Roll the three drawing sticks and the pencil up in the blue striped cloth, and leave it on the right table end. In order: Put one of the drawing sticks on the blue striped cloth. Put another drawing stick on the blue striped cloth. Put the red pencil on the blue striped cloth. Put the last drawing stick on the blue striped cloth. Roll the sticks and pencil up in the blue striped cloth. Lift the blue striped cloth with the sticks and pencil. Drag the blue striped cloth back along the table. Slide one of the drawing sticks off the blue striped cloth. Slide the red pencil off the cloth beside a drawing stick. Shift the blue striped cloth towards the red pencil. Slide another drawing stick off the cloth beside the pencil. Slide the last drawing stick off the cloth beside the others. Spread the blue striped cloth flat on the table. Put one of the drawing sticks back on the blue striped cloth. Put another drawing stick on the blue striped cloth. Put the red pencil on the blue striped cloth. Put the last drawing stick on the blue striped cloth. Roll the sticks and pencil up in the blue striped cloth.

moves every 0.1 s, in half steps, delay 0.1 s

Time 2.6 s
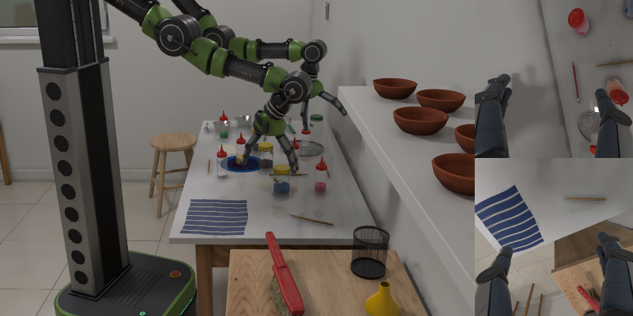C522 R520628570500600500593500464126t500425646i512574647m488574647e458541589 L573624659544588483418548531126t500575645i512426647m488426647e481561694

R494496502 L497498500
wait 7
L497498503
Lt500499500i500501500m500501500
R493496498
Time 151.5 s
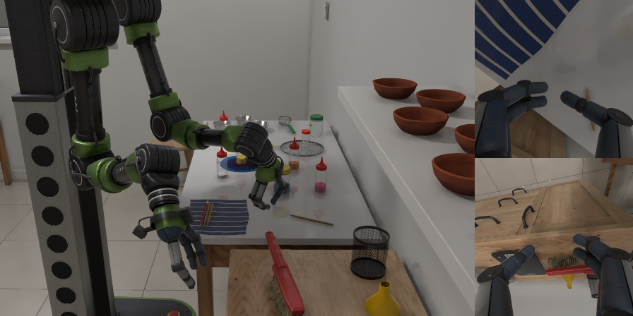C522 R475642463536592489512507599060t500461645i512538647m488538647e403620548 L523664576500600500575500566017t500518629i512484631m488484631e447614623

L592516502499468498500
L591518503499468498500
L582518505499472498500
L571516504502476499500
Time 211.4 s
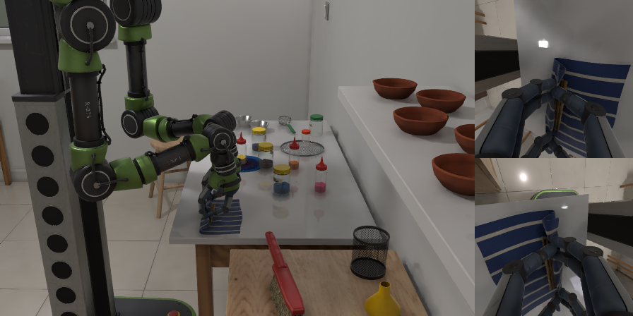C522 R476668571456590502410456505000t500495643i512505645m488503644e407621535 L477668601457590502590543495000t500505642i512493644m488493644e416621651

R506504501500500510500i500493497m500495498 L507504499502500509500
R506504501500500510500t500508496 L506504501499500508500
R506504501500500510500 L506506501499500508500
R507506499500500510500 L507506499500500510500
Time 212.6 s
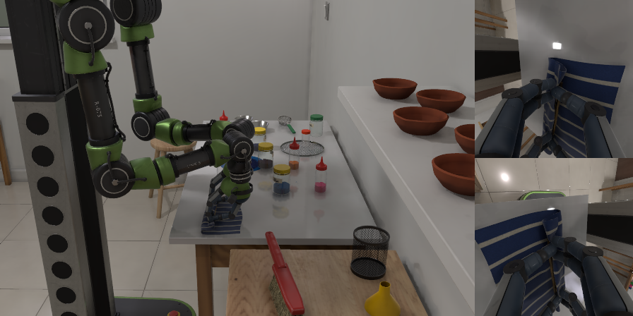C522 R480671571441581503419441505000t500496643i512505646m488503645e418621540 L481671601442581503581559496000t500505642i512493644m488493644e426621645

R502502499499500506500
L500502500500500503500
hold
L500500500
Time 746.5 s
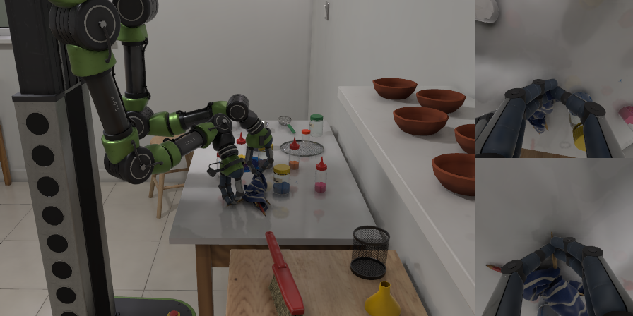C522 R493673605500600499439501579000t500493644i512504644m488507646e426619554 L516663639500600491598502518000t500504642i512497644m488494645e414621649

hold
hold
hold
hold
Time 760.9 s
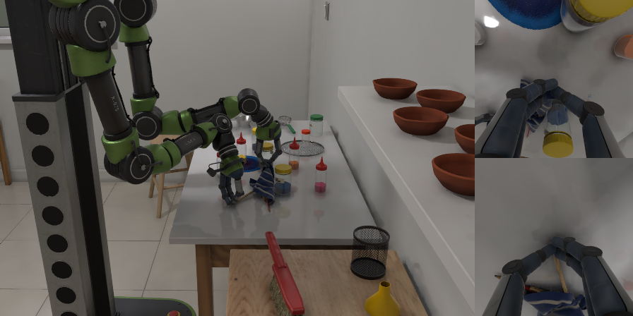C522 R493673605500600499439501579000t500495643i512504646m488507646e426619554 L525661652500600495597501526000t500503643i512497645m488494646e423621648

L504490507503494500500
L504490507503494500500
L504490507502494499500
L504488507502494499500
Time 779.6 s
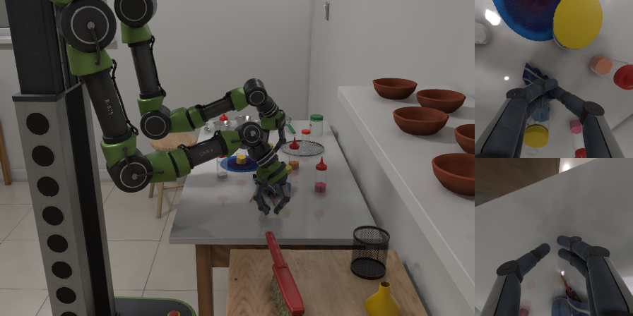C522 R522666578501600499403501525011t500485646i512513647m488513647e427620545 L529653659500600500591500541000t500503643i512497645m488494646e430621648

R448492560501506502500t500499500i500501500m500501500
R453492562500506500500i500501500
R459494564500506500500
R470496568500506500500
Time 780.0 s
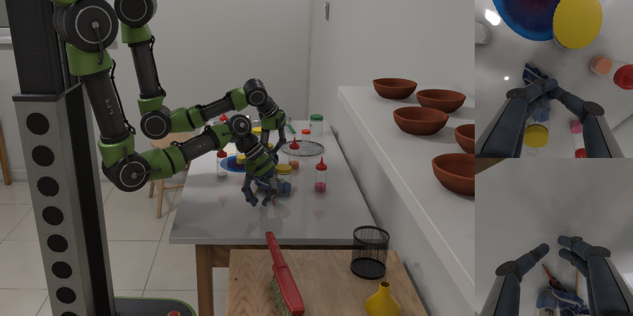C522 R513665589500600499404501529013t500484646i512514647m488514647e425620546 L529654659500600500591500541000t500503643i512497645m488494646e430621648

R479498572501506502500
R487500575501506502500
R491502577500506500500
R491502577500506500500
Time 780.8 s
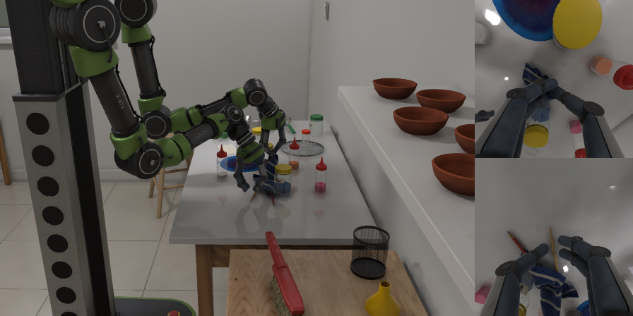C522 R508666615500600499407501536014t500484646i512515647m488515647e432617559 L529654659500600500591500541000t500503643i512497645m488494646e430621648

R503512544
R504512530
R505508519
R502504509
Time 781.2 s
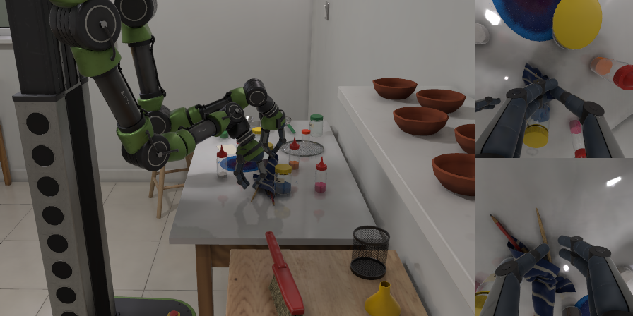C522 R508668623500600499407501538014t500484646i512515647m488515647e435614565 L529654659500600500591500541000t500503643i512497645m488494646e430621648

hold
hold
hold
hold
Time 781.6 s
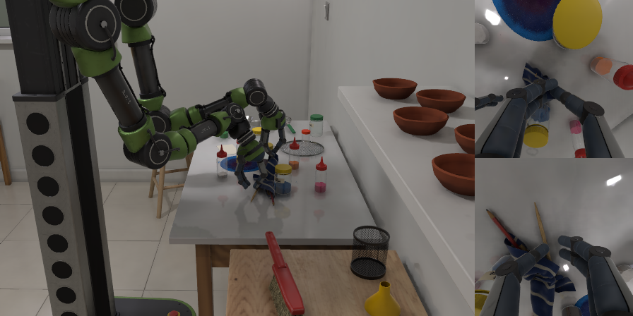C522 R509669625500600499407500538014t500484646i512515647m488515647e436614566 L529654659500600500591500541000t500503643i512497645m488494646e430621648

hold
hold
hold
hold
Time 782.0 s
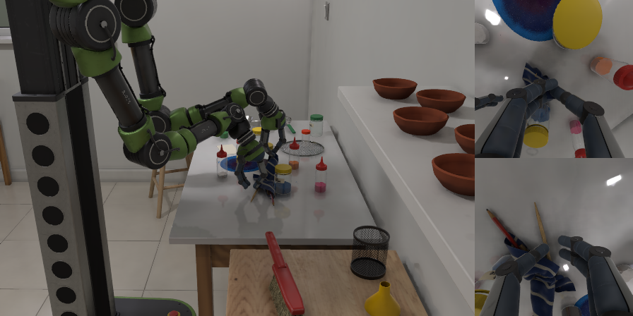C522 R509668625500600499407500538014t500484646i512515647m488515647e436614566 L529654659500600500591500541000t500503643i512497645m488494646e430621648

R500500497
R503500495502498499500
R505502491503494500500
R508502488503492500500
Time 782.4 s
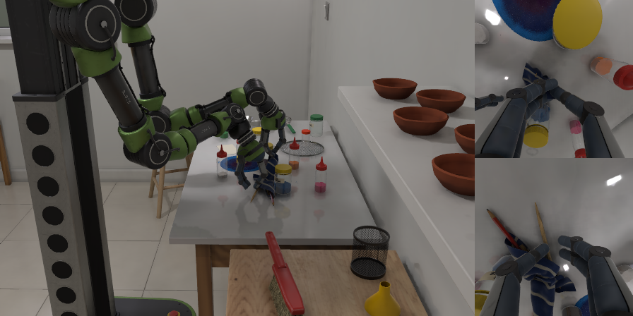C522 R509669624500600499407501537014t500484646i512515647m488515647e436614566 L529654659500600500591500541000t500503643i512497645m488494646e430621648

R510502484501490502500
R511504486500490500500
R510506487500490500500
R507508489502492499500
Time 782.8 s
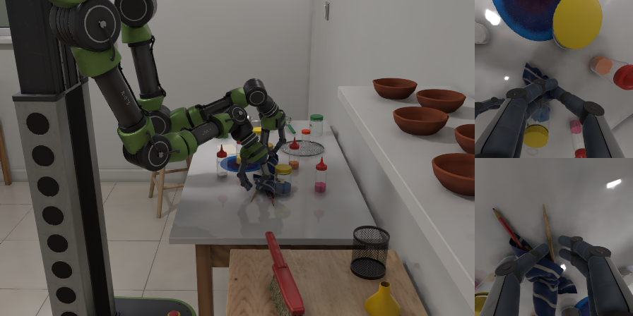C522 R511669622500600500405500532014t500484646i512515647m488515647e436614564 L529654659500600500591500541000t500503643i512497645m488494646e430621648

R504510492
R501510494
hold
hold
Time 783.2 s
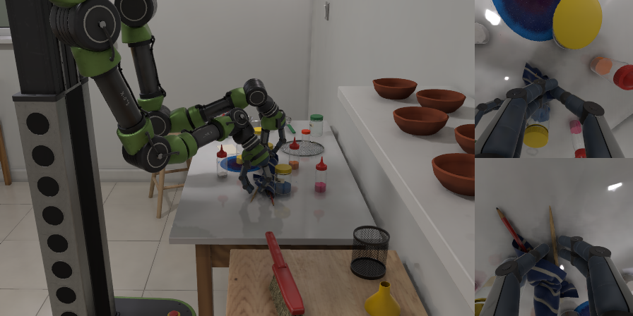C522 R512671621500600501404500529014t500484646i512515647m488515647e436615563 L529654659500600500591500541000t500503643i512497645m488494646e430621648

hold
hold
hold
hold
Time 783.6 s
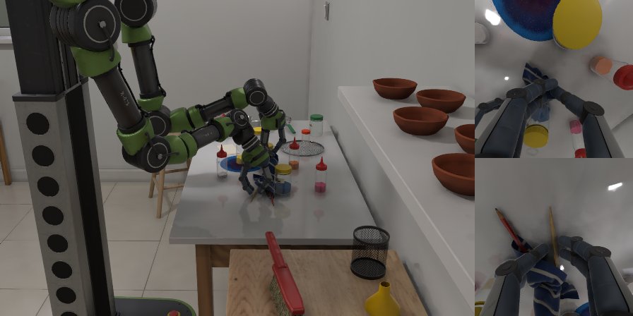C522 R512672621500600501404500529014t500484646i512515647m488515647e436615563 L529654659500600500591500541000t500503643i512497645m488494646e430621648

hold
hold
hold
hold
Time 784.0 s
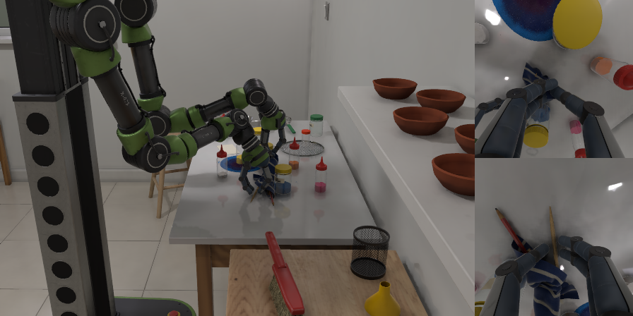C522 R512672621500600501404500529014t500484646i512515647m488515647e436615563 L529654659500600500591500541000t500503643i512497645m488494646e430621648

hold
hold
hold
hold
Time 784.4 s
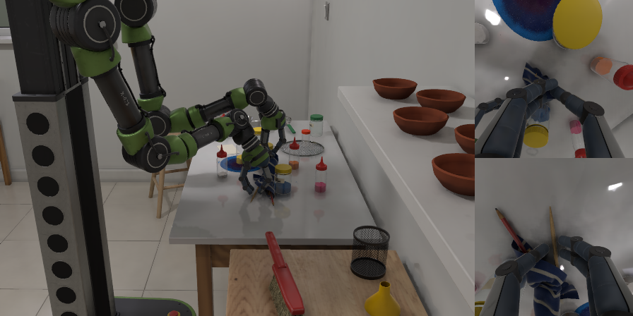C522 R512672621500600501404500529014t500484646i512515647m488515647e436615563 L529654659500600500591500541000t500503643i512497645m488494646e430621648

hold
hold
hold
hold
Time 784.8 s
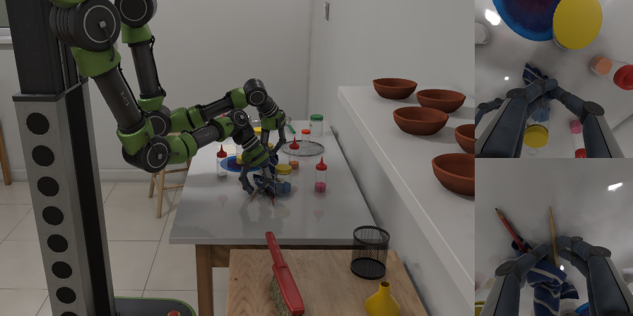C522 R512672621500600501404500529014t500484646i512515647m488515647e436615563 L529654659500600500591500541000t500503643i512497645m488494646e430621648

hold
hold
hold
hold
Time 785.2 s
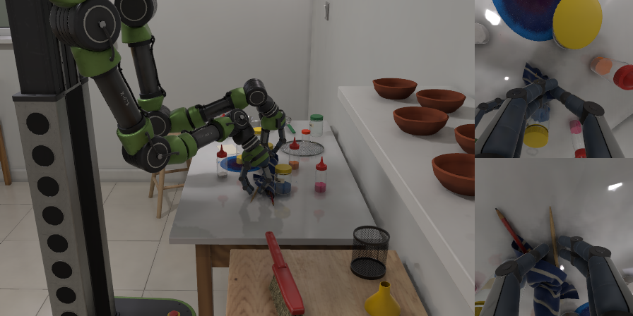C522 R512672621500600501404500529014t500484646i512515647m488515647e436615563 L529654659500600500591500541000t500503643i512497645m488494646e430621648

hold
hold
hold
hold
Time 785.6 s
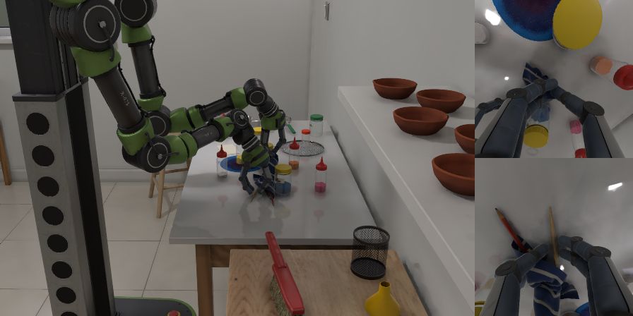C522 R512672621500600501404500529014t500484646i512515647m488515647e436615563 L529654659500600500591500541000t500503643i512497645m488494646e430621648

hold
hold
hold
hold
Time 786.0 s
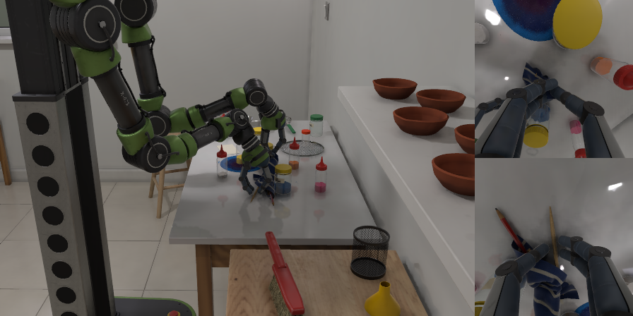C522 R512672621500600501404500529014t500484646i512515647m488515647e436615563 L529654659500600500591500541000t500503643i512497645m488494646e430621648

hold
hold
hold
hold
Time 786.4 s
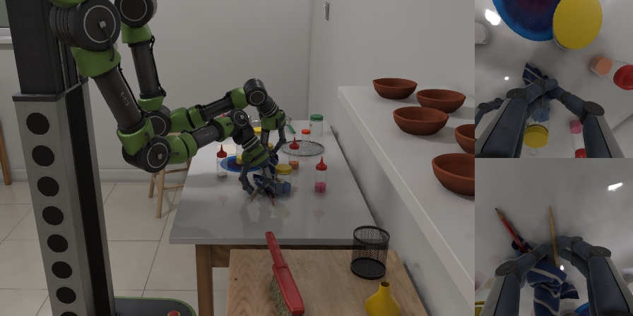C522 R512672621500600501404500529014t500484646i512515647m488515647e436615563 L529654659500600500591500541000t500503643i512497645m488494646e430621648

hold
hold
hold
hold
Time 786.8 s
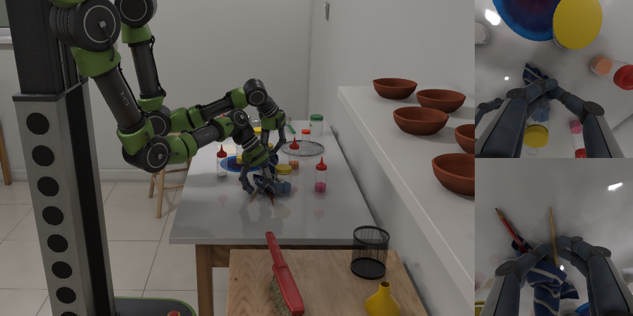C522 R512672621500600501404500529014t500484646i512515647m488515647e436615563 L529654659500600500591500541000t500503643i512497645m488494646e430621648

hold
hold
hold
hold
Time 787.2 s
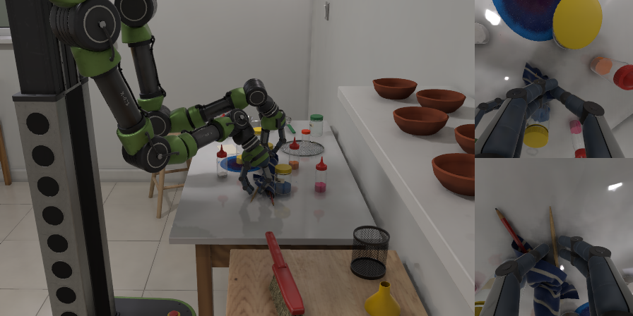C522 R512672621500600501404500529014t500484646i512515647m488515647e436615563 L529654659500600500591500541000t500503643i512497645m488494646e430621648

hold
hold
hold
hold
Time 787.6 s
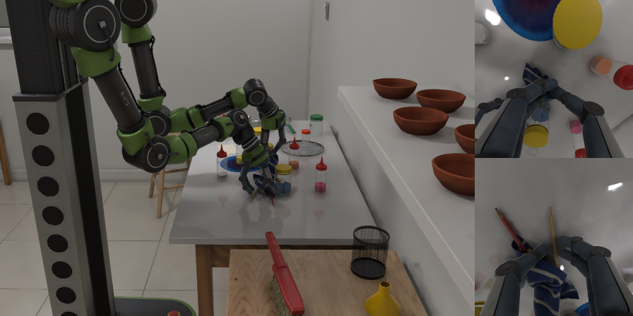C522 R512672621500600501404500529014t500484646i512515647m488515647e436615563 L529654659500600500591500541000t500503643i512497645m488494646e430621648

hold
hold
hold
hold
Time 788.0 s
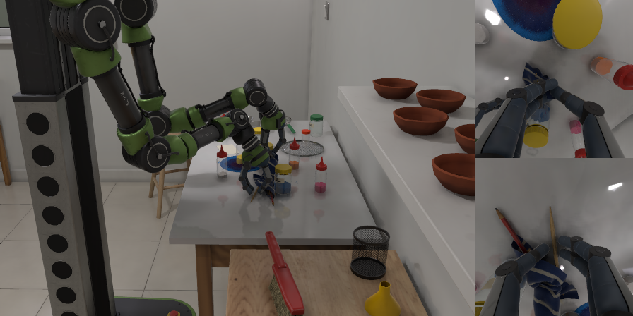C522 R512672621500600501404500529014t500484646i512515647m488515647e436615563 L529654659500600500591500541000t500503643i512497645m488494646e430621648

hold
hold
hold
hold
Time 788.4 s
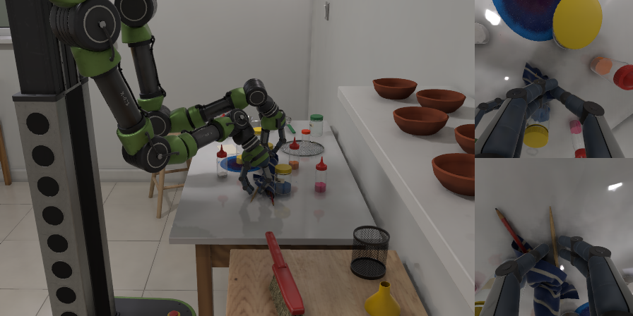C522 R512672621500600501404500529014t500484646i512515647m488515647e436615563 L529654659500600500591500541000t500503643i512497645m488494646e430621648

R499500498
R499502498
R499504498
R499504498
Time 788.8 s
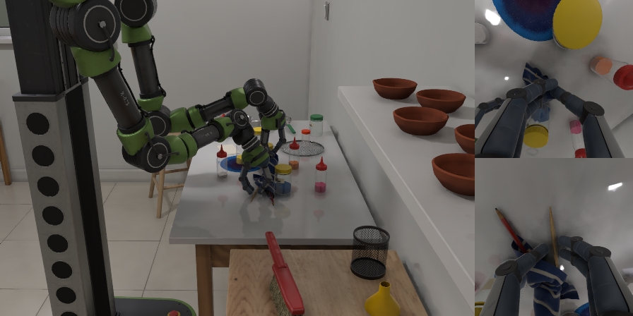C522 R512672621500600501404500529014t500484646i512515647m488515647e436615563 L529654659500600500591500541000t500503643i512497645m488494646e430621648

R499506498
R499506498
R497508500
R497508500
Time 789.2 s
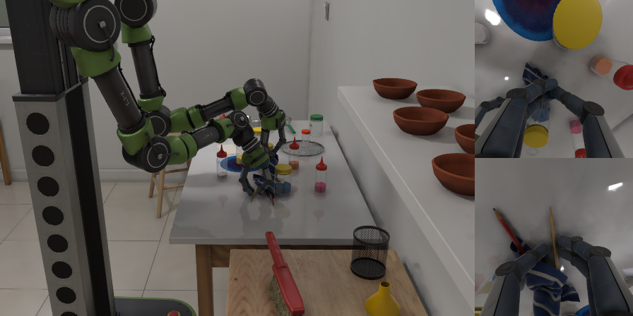C522 R512673621500600501404500529014t500484646i512515647m488515647e436615563 L529654659500600500591500541000t500503643i512497645m488494646e430621648

R499498498
R499498498t500499500
hold
hold
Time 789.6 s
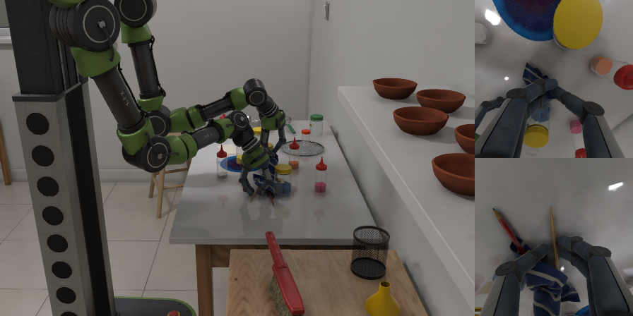C522 R512673621500600501404500529013t500484645i512515647m488514647e436615563 L529654659500600500591500541000t500503643i512497645m488494646e430621648

hold
hold
hold
hold
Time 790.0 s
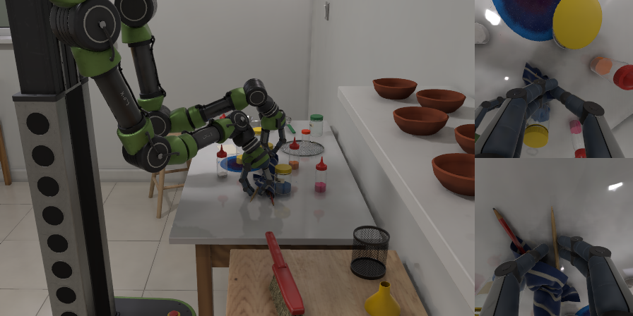C522 R512673621500600501404500529014t500484645i512515647m488514647e436615563 L529654659500600500591500541000t500503643i512497645m488494646e430621648

hold
R497498500t500504500i500495500m500495500
hold
Rt500505500i500495500m500495500
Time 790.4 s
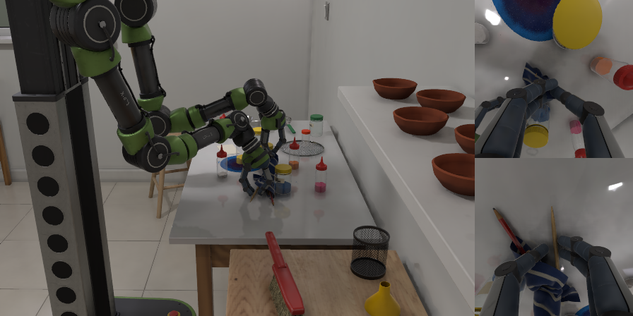C522 R512673621500600501404500529013t500484645i512514647m488514647e436615563 L529654659500600500591500541000t500503643i512497645m488494646e430621648

Rt500505500i500495500m500495500
Rt500505500i500495500m500495500
R499502498t500502500i500495500m500499500
R499506498t500505497i500496498m500495497
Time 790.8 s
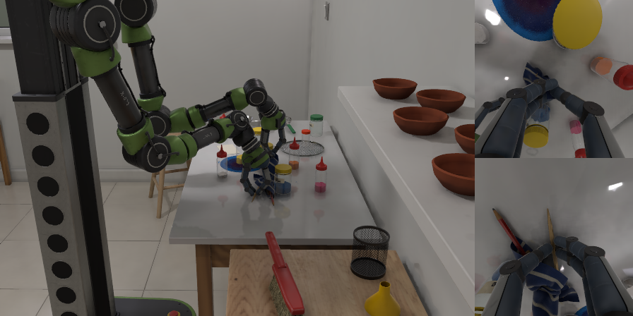C522 R512673621500600501404500529002t500490646i512508647m488509647e436615563 L529654659500600500591500541000t500503643i512497645m488494646e430621648

R499510498
R497512497t500506498i500496498m500494498
R497508497
hold
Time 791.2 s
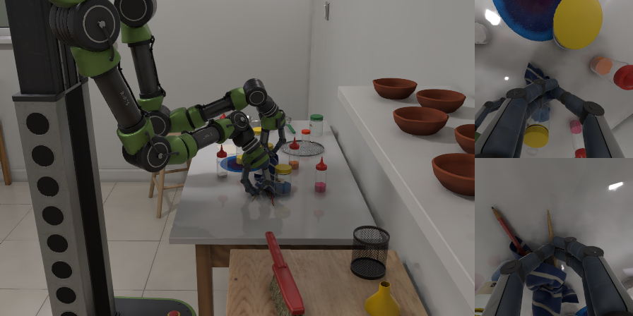C522 R512673621500600501404500529000t500492644i512506645m488506645e436615563 L529653659500600500591500541000t500503643i512497645m488494646e430621648

R496510495
hold
hold
hold
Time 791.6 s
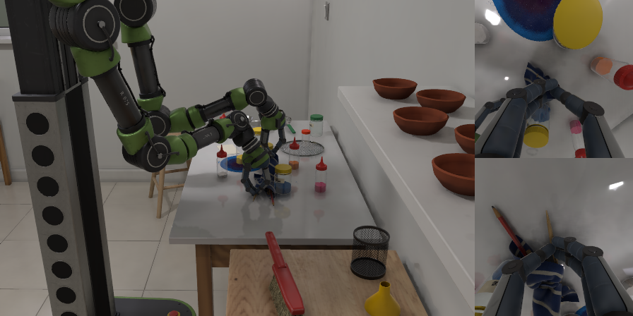C522 R512673621501600501404500529000t500494644i512505646m488506646e436615563 L529654659500600500591500541000t500503643i512497645m488494646e430621648

hold
R495510497
hold
hold
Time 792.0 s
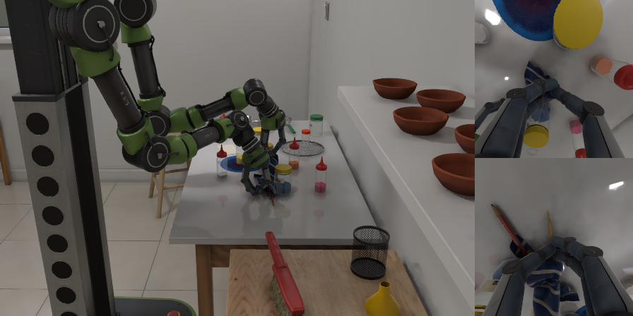C522 R512673621501600501404500529000t500494644i512505646m488505646e436615563 L529654659500600500591500541000t500503643i512497645m488494646e430621648

R496510495
hold
hold
hold
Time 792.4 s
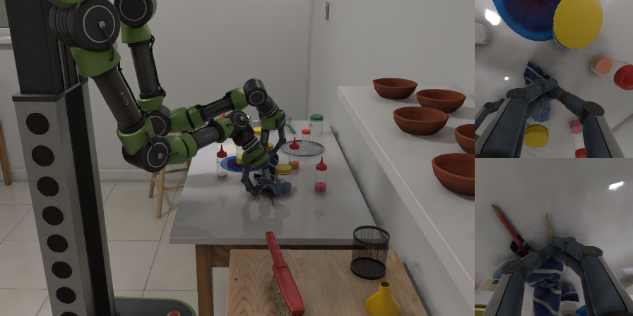C522 R512673621501600501404500529000t500495644i512505646m488505646e436615563 L529654659500600500591500541000t500503643i512497645m488494646e430621648

hold
hold
hold
L499496498
